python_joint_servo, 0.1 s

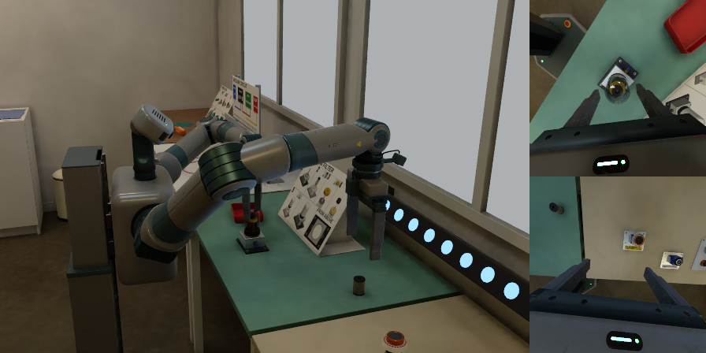R joints -21 133 28 85 129 -93 15, 540 -480 338, 0 0 -100, 0 -100 0, 128. L joints 110 56 -93 133 -73 92 -139, 431 254 135, 0 0 -100, 60 80 0, 86. Torso joints 550. Base. Camera 39 -1575 890, 22 92 -31, 97 -23 0
right.servo_j([-0.371, 2.321, 0.494, 1.484, 2.258, -1.628, 0.262])
right.gripper.move(0.128)
left.servo_j([1.914, 0.971, -1.629, 2.321, -1.276, 1.606, -2.434])
left.gripper.move(0.086)
torso.move(0.550)
base.move(0.000, 0.000, 0.000)

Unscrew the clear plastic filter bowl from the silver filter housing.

right.servo_j([-0.369, 2.320, 0.493, 1.486, 2.257, -1.628, 0.263])
left.servo_j([1.830, 0.978, -1.649, 2.351, -1.373, 1.568, -2.546])
